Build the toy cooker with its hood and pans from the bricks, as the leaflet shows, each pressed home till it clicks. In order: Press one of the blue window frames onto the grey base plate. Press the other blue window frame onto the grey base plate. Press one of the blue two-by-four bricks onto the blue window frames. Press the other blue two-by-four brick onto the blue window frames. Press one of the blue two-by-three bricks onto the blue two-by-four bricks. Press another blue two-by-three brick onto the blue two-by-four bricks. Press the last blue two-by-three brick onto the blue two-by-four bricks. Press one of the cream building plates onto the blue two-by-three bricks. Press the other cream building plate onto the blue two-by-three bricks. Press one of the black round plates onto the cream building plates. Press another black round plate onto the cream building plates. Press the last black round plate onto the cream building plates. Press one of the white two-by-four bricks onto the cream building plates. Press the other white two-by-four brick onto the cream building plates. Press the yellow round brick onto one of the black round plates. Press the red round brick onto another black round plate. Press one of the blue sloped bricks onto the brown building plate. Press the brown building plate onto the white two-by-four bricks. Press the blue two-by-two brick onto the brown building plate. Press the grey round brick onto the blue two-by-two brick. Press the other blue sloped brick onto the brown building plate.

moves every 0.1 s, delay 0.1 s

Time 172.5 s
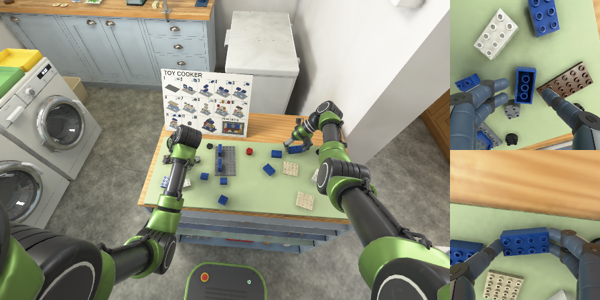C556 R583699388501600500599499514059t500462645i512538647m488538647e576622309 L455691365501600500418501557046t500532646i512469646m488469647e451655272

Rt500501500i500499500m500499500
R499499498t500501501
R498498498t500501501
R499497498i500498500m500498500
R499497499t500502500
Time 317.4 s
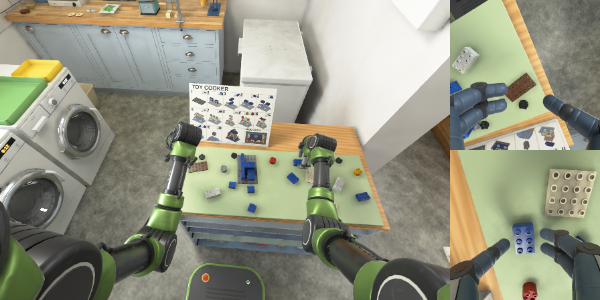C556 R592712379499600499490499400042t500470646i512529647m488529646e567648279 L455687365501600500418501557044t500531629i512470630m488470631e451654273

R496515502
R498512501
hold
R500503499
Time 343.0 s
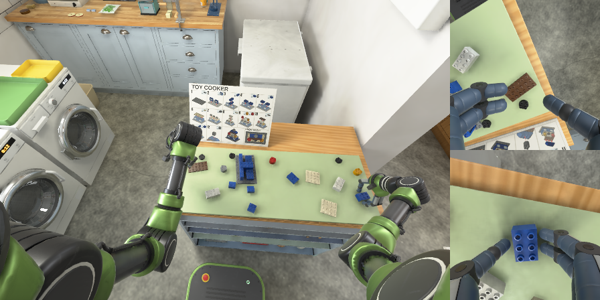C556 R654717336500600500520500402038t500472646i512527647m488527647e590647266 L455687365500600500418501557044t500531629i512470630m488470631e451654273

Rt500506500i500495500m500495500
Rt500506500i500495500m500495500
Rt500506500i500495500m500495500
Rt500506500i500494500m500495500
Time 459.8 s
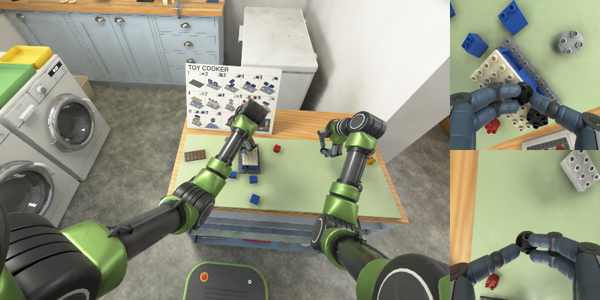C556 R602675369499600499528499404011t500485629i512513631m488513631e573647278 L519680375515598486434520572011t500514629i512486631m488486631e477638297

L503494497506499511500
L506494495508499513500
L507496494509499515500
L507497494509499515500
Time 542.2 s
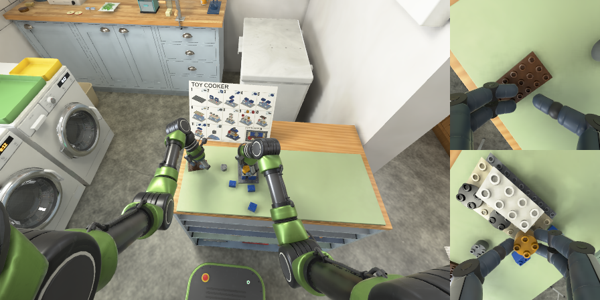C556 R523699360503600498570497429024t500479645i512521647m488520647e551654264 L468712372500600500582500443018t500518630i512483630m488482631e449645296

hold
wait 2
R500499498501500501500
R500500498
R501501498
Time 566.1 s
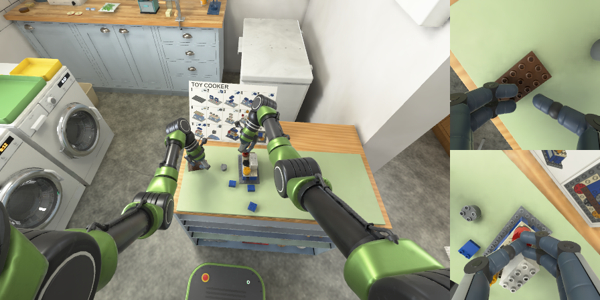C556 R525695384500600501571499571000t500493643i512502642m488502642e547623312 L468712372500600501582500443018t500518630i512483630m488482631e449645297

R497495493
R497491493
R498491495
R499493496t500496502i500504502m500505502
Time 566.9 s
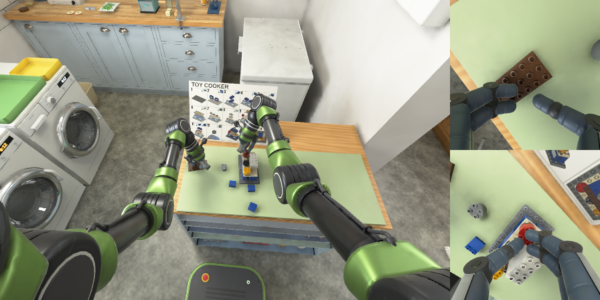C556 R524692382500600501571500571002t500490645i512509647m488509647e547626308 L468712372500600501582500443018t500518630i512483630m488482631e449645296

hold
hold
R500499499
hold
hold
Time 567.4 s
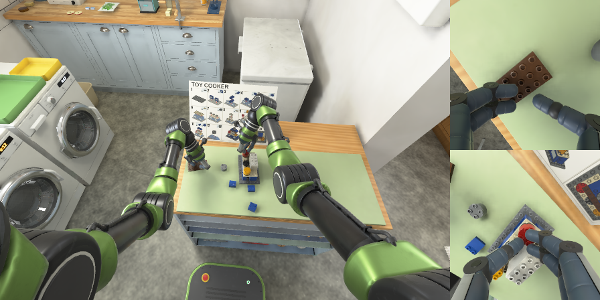C556 R524692382500600500571500571002t500490645i512509647m488509647e547626308 L468712372500600501582500443018t500518630i512483630m488482631e449645295

hold
R501495498501504500500
R501490495502508500500t500496500i500504500m500505500
R503485490502514501500t500487500i500513500m500513500
R503483484502518501500t500481500i500519500m500519500
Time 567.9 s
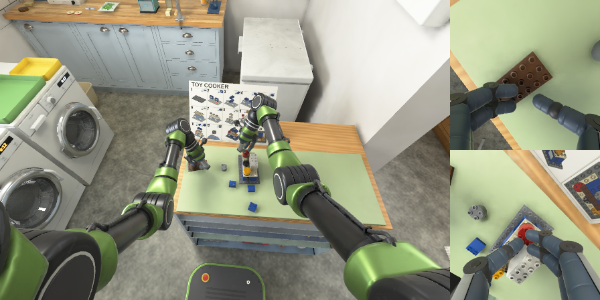C556 R524691381500600502575499567007t500488645i512511647m488511647e548630305 L468712371500600500582500443018t500518630i512483630m488482631e449645295

R505486479502521501500
R505492474501522501500
R504497469500522501500
R504500465499523501500
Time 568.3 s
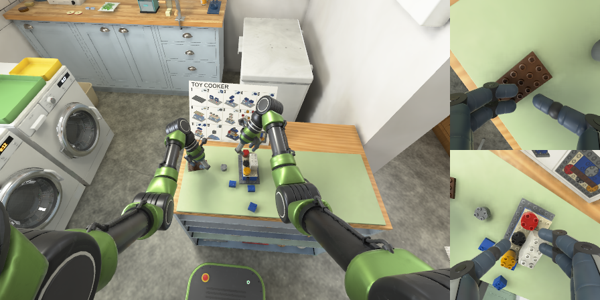C556 R525687376500600504587498550040t500471645i512527647m488528647e550637297 L468712371500600500582500443018t500518630i512483630m488482631e449645295

R505502460498523500500
R507503457497523500500
R508504453497522500500
R508506451498520500500
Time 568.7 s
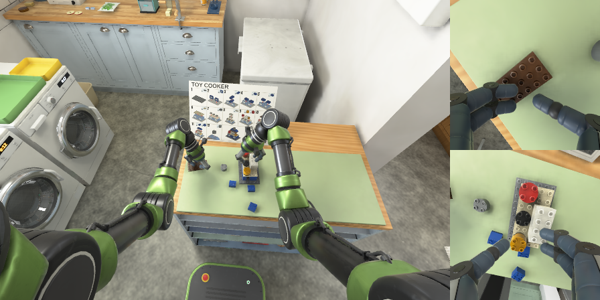C556 R527687364500600502597499525042t500470645i512529647m488529647e552647282 L468712372500600500582500443018t500518630i512483630m488482631e449645296

R508516453499516500500
R507527458499512500500
R504539470
R501544482500504500500
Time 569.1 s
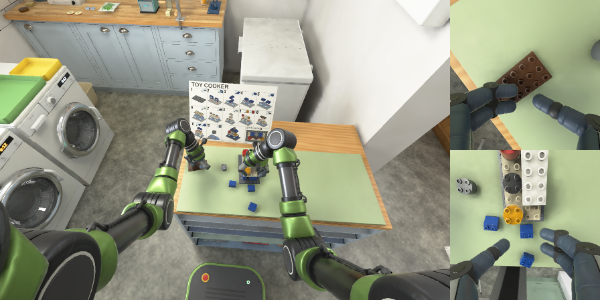C556 R529693347500600500600500504042t500470645i512529647m488529647e554655262 L468712372500600500582500443018t500518630i512483630m488482631e449645296

R500542493
R500534499
R500521501
R500510500
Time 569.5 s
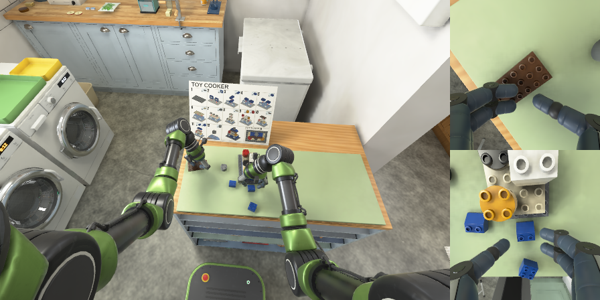C556 R529707345500600500600500501042t500470645i512529647m488529647e554655259 L468712372500600500582500443018t500518630i512483630m488482631e449645296

hold
hold
hold
hold
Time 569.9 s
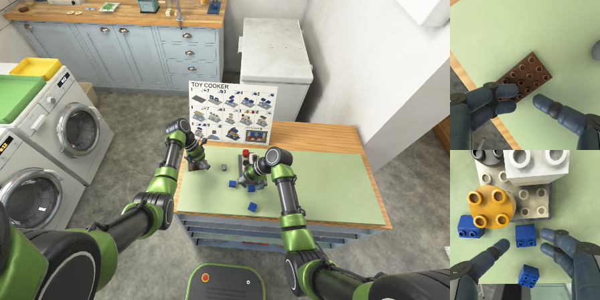C556 R529708345500600500600500502042t500470645i512529647m488529647e554655259 L468712372500600501582500443018t500518630i512483630m488482631e449645296

R501502498
R501506497
R501509497
R500510497
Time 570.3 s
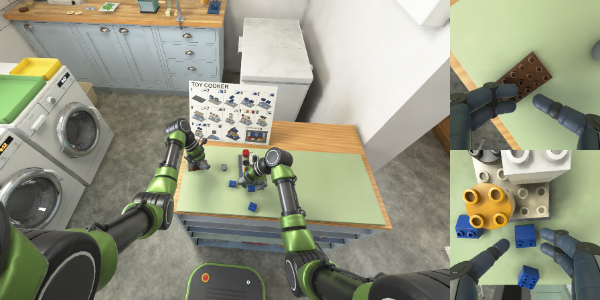C556 R530710344500600500600500502042t500470645i512529647m488529647e554655258 L468712372500600500582500443018t500518630i512483630m488482631e449645296

R500510498500499500500
R500509498
R500507499
hold
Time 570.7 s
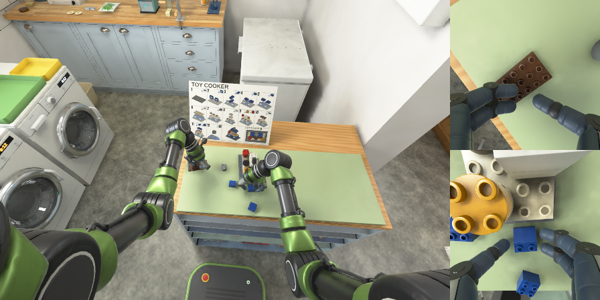C556 R530713344500600500600500502042t500470645i512529647m488529647e554655258 L468712372500600500582500443018t500518630i512483630m488482631e449645296

R500502499
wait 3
R500500499
hold
hold
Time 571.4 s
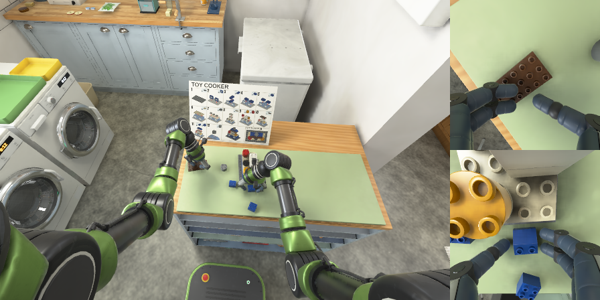C556 R530714344500600500600500502042t500470645i512529647m488529647e554655258 L468712372500600500582500443018t500518630i512483630m488482631e449645296

hold
Rt500504500i500495500m500495500
hold
Rt500504500i500495500m500495500
R500500499t500504500i500495500m500495500
Rt500504500i500495500m500495500
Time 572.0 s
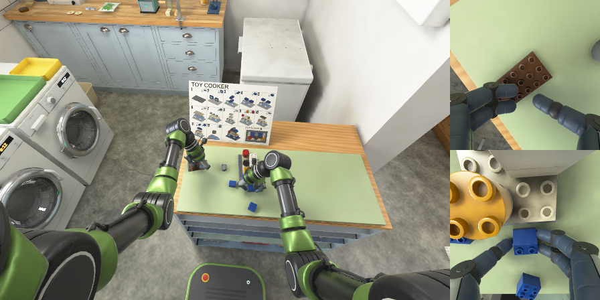C556 R530714344500600500600500502032t500475645i512523647m488523647e554655258 L468712372500600500582500443018t500518630i512483630m488482631e449645296

Rt500504500i500495500m500495500
Rt500501500i500499500m500499500
Rt500503499i500497499m500497499
Rt500507498i500495498m500495498
hold
Ri500494498m500494498
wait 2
R501499499i500495499m500495499
R501497498
R501494498
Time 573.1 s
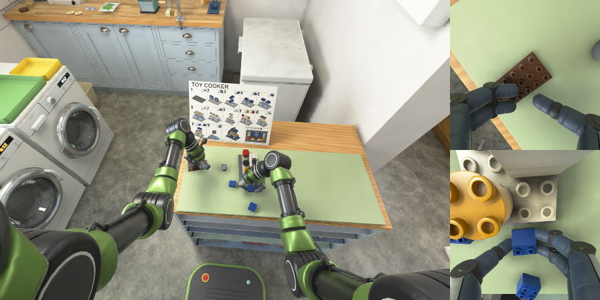C556 R530714344500600500600500502028t500476645i512521647m488521647e554655258 L468712372500600500582500443018t500518630i512483630m488482631e449645296

R500492498
R500493498
hold
hold
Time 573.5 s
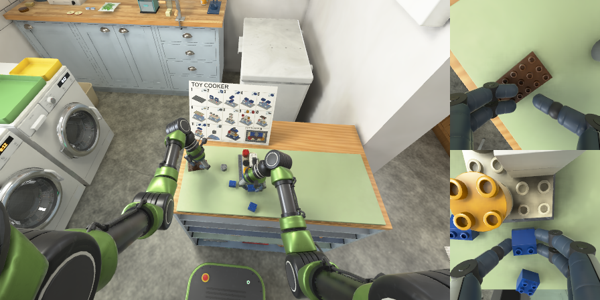C556 R530712344500600500600500502028t500476645i512521647m488521647e554656258 L468712372500600500582500443018t500518630i512483630m488482631e449645296

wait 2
R508498499
R518497499
R533494499
R544493500
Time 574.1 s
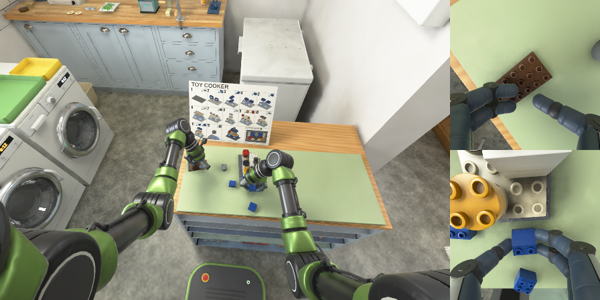C556 R532712344500600500600500502028t500476645i512521647m488521647e555656258 L468712372500600500582500443018t500518630i512483630m488482631e449645296

R552493503500501500500
R554493508
R552494515
R549495521500501499500
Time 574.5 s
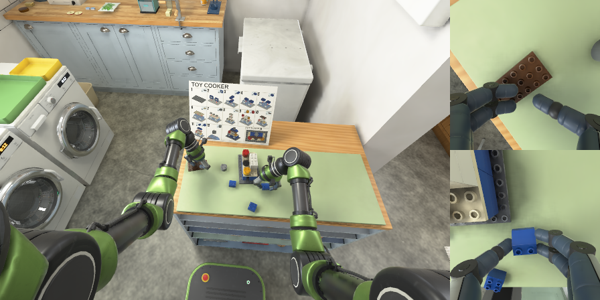C556 R550709346500600500600500502028t500476645i512521647m488521647e559655261 L468712372500600501582500443018t500518630i512483630m488482631e448645296

R542496529
R536497535
R526497535
R517498529500501500500
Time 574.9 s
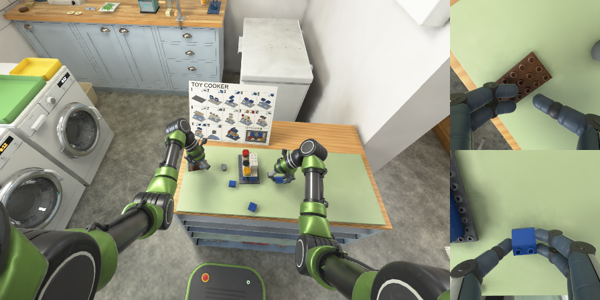C556 R564708356500600500600500501028t500476645i512521647m488521647e563651273 L468712372500600501582500443018t500518630i512483630m488482631e448645296

R508498518
hold
hold
hold
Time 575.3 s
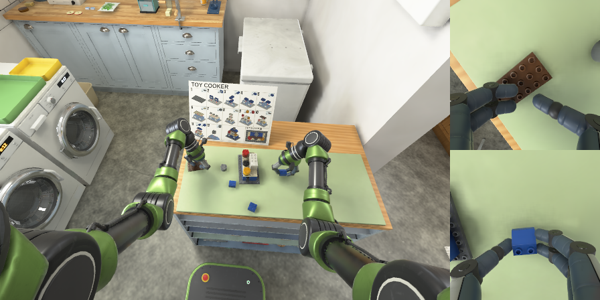C556 R567708362500600500600500500028t500476645i512521647m488521647e565649277 L468712372500600500582500443018t500518630i512483630m488482631e448645295

hold
hold
hold
L499503499501500502500
L499506499502501503500
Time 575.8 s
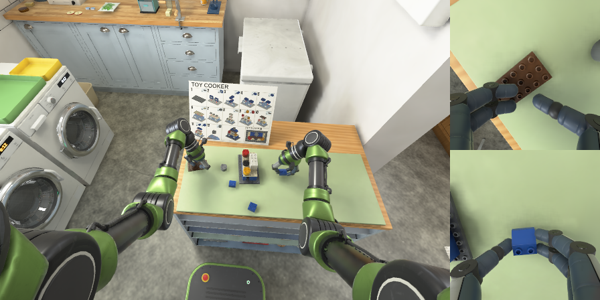C556 R567708362500600500600500500028t500476645i512521647m488521647e565649277 L468712372500600501582500443018t500518630i512483630m488482631e448645296

L499507499
L500506500
hold
hold
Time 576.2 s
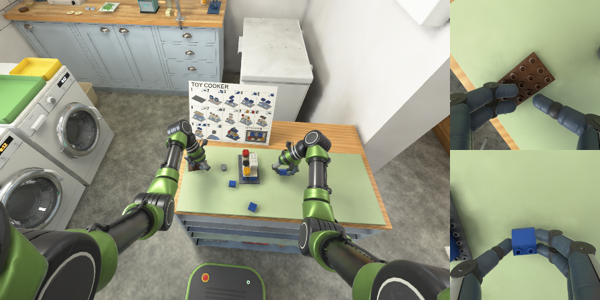C556 R567708362500600500600500500028t500476645i512521647m488521647e565649277 L468714372497600502582503443018t500518630i512483630m488482631e449645296

L499500499
hold
hold
L499500499
L499502499
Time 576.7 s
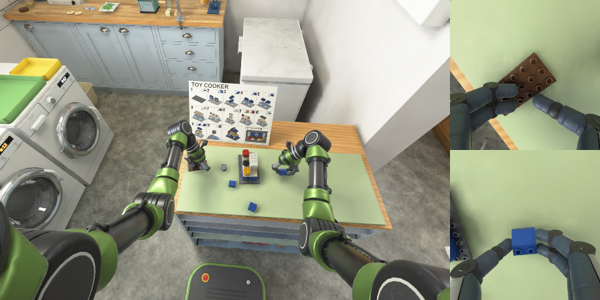C556 R567708362500600500600500500028t500476645i512521647m488521647e565649277 L468715372497600502582503443018t500518630i512483630m488482631e449645296

L499503498
L500504498
hold
hold
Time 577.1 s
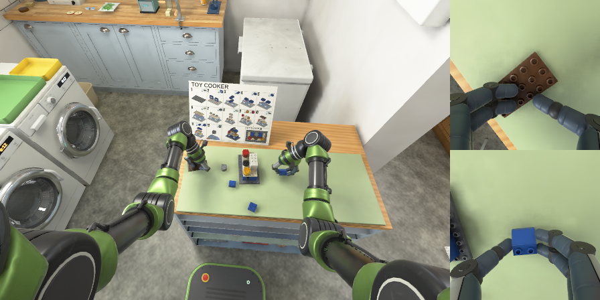C556 R567708362500600500600500500028t500476645i512521647m488521647e565649277 L467716372497600502582503443018t500518630i512483630m488482631e449645296

hold
hold
Lt500501500
L500500499
L501500499
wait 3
Lt500497500i500504500m500504500
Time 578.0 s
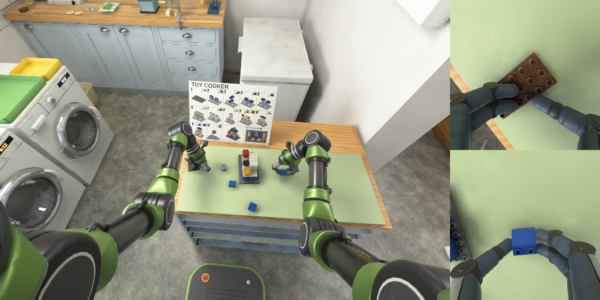C556 R567708362500600500600500500028t500476645i512521647m488521647e565649277 L468716372497600502582503443018t500518629i512483630m488482630e449645296

Lt500496500m500505500
Li500501500m500505500
Lt500496500i500498500m500501500
Lt500499499i500501499m500501499
Lt500498498i500503499m500503498
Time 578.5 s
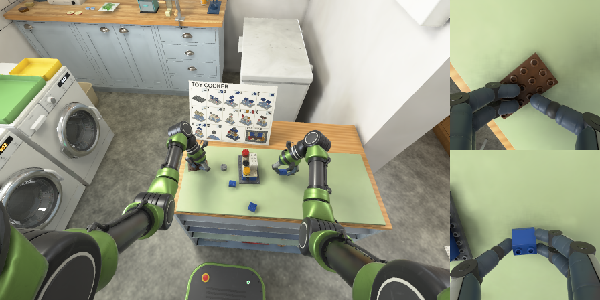C556 R567708362500600500600500500028t500476645i512521647m488521647e565649277 L468716372497600502582503443013t500515629i512485630m488485631e449645296

hold
Lt500498499
hold
L500500499501500501500
L500501499502500502500
L500501499502500503500
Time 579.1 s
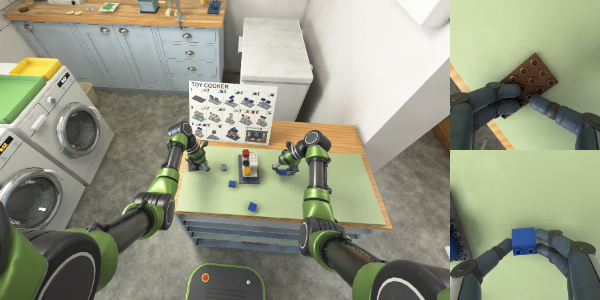C556 R567708362500600500600500500028t500476645i512521647m488521647e565649277 L468716372497600502582504443011t500514628i512486630m488486630e449645296

L500502498502500504500
L500502499502500503500
hold
hold
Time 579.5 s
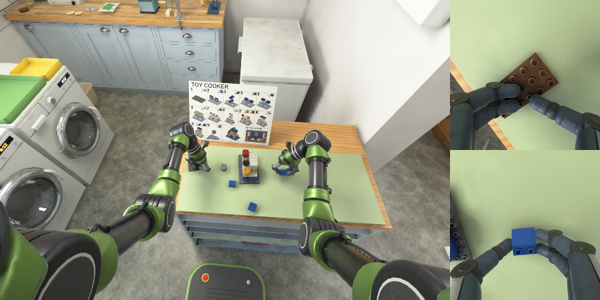C556 R567708362500600500600500500028t500476645i512521647m488521647e565649278 L468716372493600505582508443011t500514627i512485630m488486631e450646294

hold
L499500499
L499499499
L499497499
L499495499
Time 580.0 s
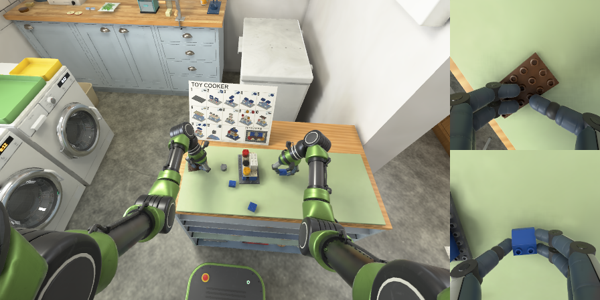C556 R567708362500600500600500500028t500476645i512521647m488521647e565649277 L468716372493600505581508443011t500514628i512486630m488486630e450646294

L500493499
L501492499
L501494499t500499500i500502500m500501500
Lt500499502i500502501m500502501
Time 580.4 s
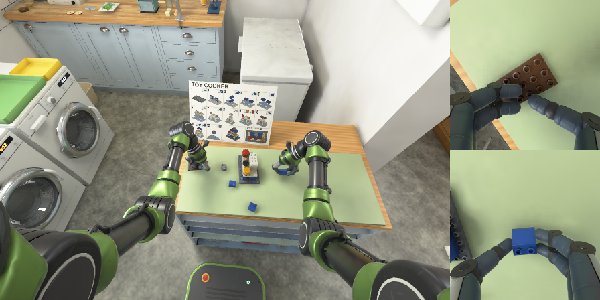C556 R567708362500600500600500500028t500476645i512521647m488521647e565649277 L468714372493600505581509443008t500513628i512488629m488488629e450646293

Lt500497502i500504501m500503501
Lt500497501i500504501m500504501
Lt500495500i500505500m500504500
Lt500495500i500505500m500505500
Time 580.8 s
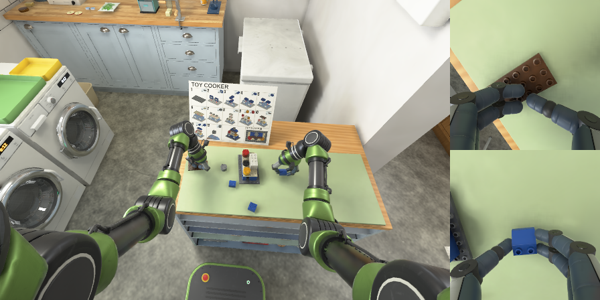C556 R567708362500600500600500500028t500476645i512521647m488521647e565649277 L468714372493600505581509443002t500510629i512491631m488491630e450646293

L498499500500501500500t500510500i500490500m500490500
L495499502498504498500t500520500i500484500m500484500
L493498504497506496500t500519500i500480500m500484500
L492498505496508495500t500512500m500486500
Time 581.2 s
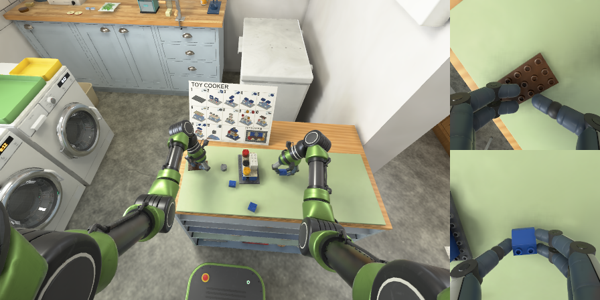C556 R567708362500600500600500500028t500476645i512521647m488521647e565649278 L467714373495600504580506440027t500524630i512480631m488480630e449645296

L493499504496507495500m500492500
hold
L498501500
L499501499
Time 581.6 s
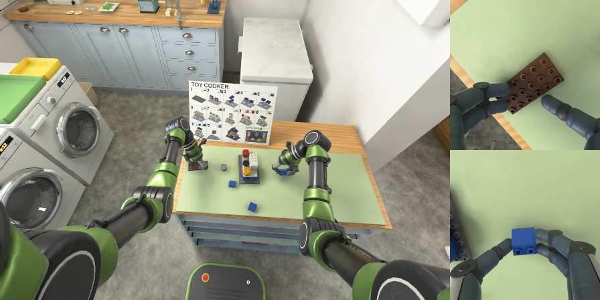C556 R567708362500600500600500500028t500476645i512521647m488521647e565649277 L465714374500600500576501435039t500529630i512472631m488473630e448642300

hold
hold
L500500499
hold
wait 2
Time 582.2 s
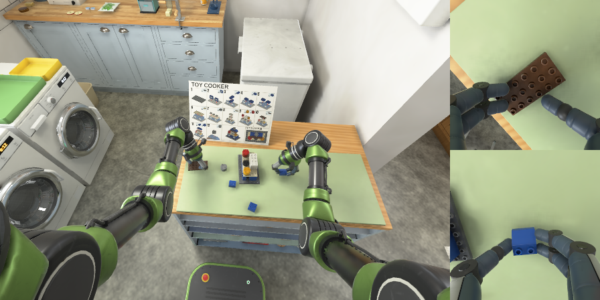C556 R567708362500600500600500500028t500476645i512521647m488521647e565649277 L465715374500600500576501435039t500529630i512472631m488472630e448642300

L500501499
L500502499
L500503499
L500503499
hold
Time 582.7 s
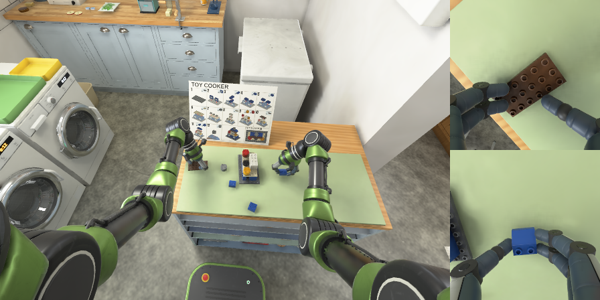C556 R567708362500600500600500500028t500476645i512521647m488521647e565649277 L465715374500600500576501435039t500529630i512472631m488472630e448642301

L501501498
hold
hold
L500500499
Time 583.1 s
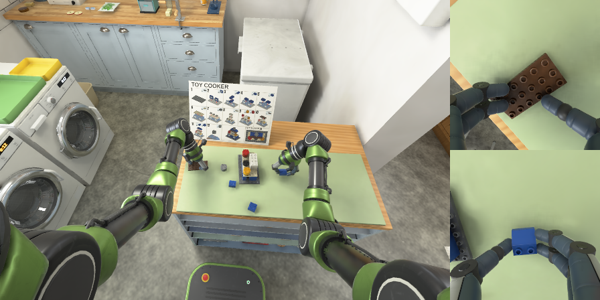C556 R567708362500600500600500500028t500476645i512521647m488521647e565649277 L465716374499600500576501435039t500529630i512472631m488472630e448642300

hold
hold
hold
Lt500495500i500505500m500505500
hold
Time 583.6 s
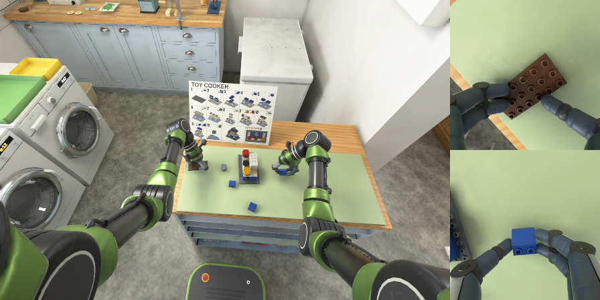C556 R567708362500600500600500500028t500476645i512521647m488521647e565649277 L465716374500600500576501435039t500529630i512472631m488472630e448642301

Lt500495500i500505500m500505500
Lt500499499i500501499m500501499
Lt500497498i500502499m500502499
hold
Lt500497499i500503499m500503499
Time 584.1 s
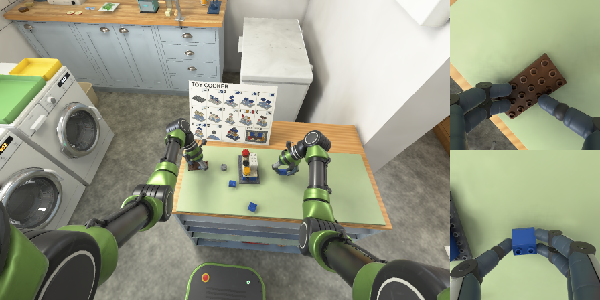C556 R567708362500600500600500500028t500476645i512521647m488521647e565649277 L465716374500600500576501435032t500524628i512475631m488475631e448642301

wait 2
L500499499
hold
L499498498
L499496499
L500495498
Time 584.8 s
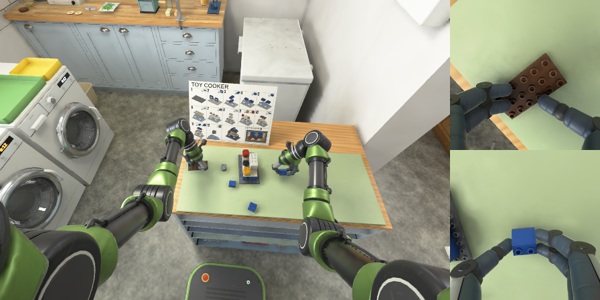C556 R567708362500600500600500500028t500476645i512521647m488521647e565649277 L465716374500600500576501435032t500525629i512476631m488476631e448642301

L500494499
hold
L500497499
hold
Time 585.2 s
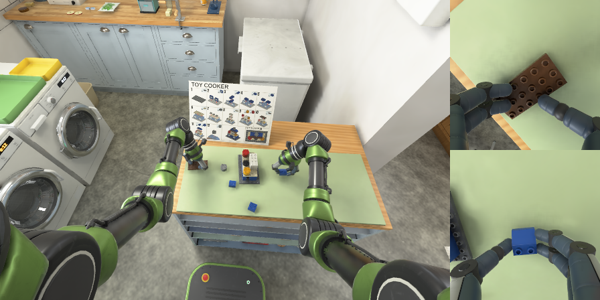C556 R567708362500600500600500500028t500476645i512521647m488521647e565649277 L465715374499600500576501435032t500525629i512476631m488476631e448642300

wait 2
L503496499500496500500
L506492499500492500500
L510487498500486500500
L513483497500481500500
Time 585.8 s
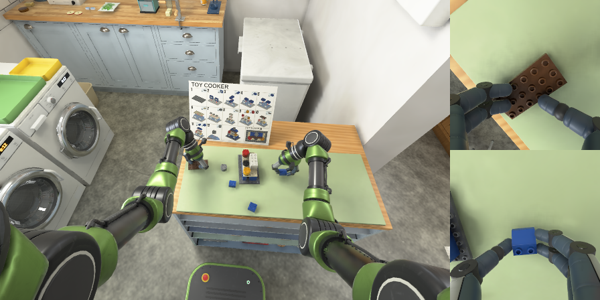C556 R567708362500600500600500500028t500476645i512521647m488521647e565649277 L466714374499600500578501438032t500525629i512476631m488476631e448643299

L516481497500478500500
L518481497500476500500
L521481497501476499500
L524482496501476499500
